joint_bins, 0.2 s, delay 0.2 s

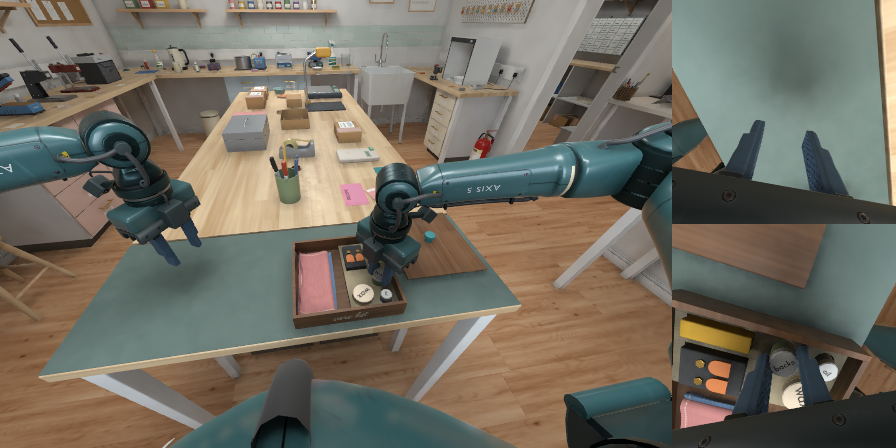R joints 100 42 -107 117 -88 77 -46, 394 -150 39, 0 0 -100, -87 -49 0, 26. L joints 105 50 -101 104 -81 88 -67, 455 224 111, -1 0 -100, 86 -50 -1, 40. Torso joints 381. Base. Camera 113 -13 437, 75 -12 -66, -16 -99 0

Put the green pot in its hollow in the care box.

127 128 127 128 127 127 128 0 128 128 128 128 128 128 128 93 128 128 128 128
